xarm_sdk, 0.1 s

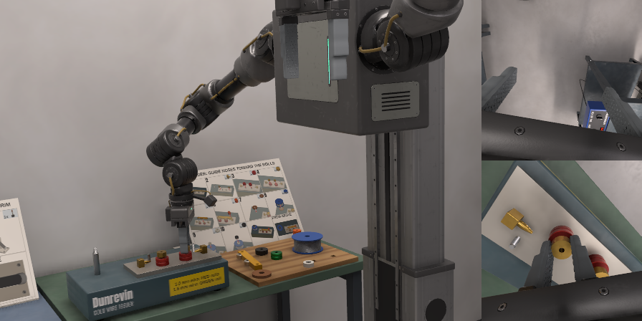R 310 -408 893, 0 0 -100, 48 88 0, 23. L 410 481 1386, 0 0 -100, 0 100 0, 110. Base. Camera 849 1226 1417, -40 -90 -17, -91 41 -5
right.set_servo_cartesian([309.8, -408.1, 892.7, 180.0, 0.1, 151.3])
right.set_gripper_position(178)
left.set_servo_cartesian([410.1, 481.3, 1386.3, 180.0, 0.0, -180.0])
left.set_gripper_position(850)
base.move(0.0, 0.0, 0.0)

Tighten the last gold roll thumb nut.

right.set_servo_cartesian([310.7, -407.7, 892.8, 180.0, 0.1, 151.3])
right.set_gripper_position(294)
left.set_servo_cartesian([410.7, 481.5, 1386.1, 180.0, 0.0, -180.0])
base.move(0.0, -0.1, 0.0)
